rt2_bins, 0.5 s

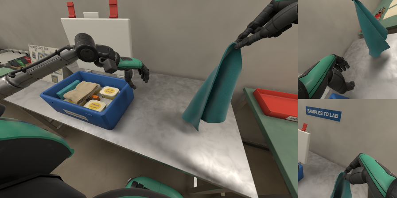R 489 -99 1243, 23 50 -83, 93 13 34, 0, tips 15 39 125, 17 52 126, 7 45 63, -10 43 56, -22 42 51. L 439 196 1078, 17 -12 -98, -80 56 -20, 44, tips 15 -17 124, 21 -76 125, 4 -76 125, -12 -77 122, -28 -79 109. Base. Head 20 40. Camera 120 29 1333, 66 26 -71, 34 -94 -3

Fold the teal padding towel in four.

0 129 129 128 128 128 128 255 128 128 128 128 128 128 128 128 128 128 128 128 128 128 128 131 127 126 124 129 133 138 128 128 128 128 128 128 128 128 128 128 128 128 128 128 128 128 128 128 128 128
